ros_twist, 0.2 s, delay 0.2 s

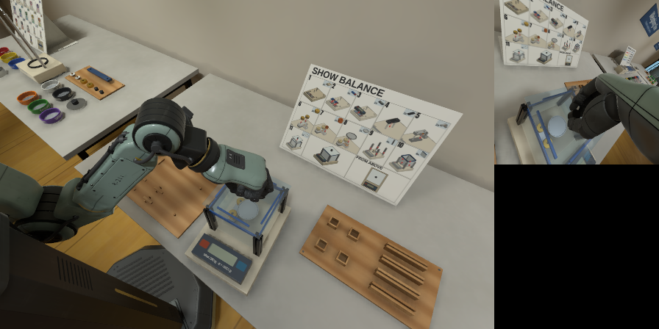R -110 -477 184, 1 0 -100, -51 -86 0, 14, tips 21 42 148, 31 76 150, 7 75 149, -13 51 68. Base. Camera -364 -340 661, 53 -30 -79, -53 -85 -3

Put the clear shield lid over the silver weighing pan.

twist: {linear: {x: 0.002, y: 0.003, z: -0.017}, angular: {x: 0.01, y: 0.04, z: 0.05}}
gripper: {position: 0.000}
thumb: {thumb_x: 0.000, thumb_y: 0.000, thumb_z: 0.000}
index: {index_x: 0.000, index_y: 0.000, index_z: 0.000}
middle: {middle_x: 0.000, middle_y: 0.000, middle_z: 0.000}
ring: {ring_x: 0.000, ring_y: 0.000, ring_z: 0.000}
cmd_vel: {linear: {x: 0.000, y: 0.000}, angular: {z: 0.00}}
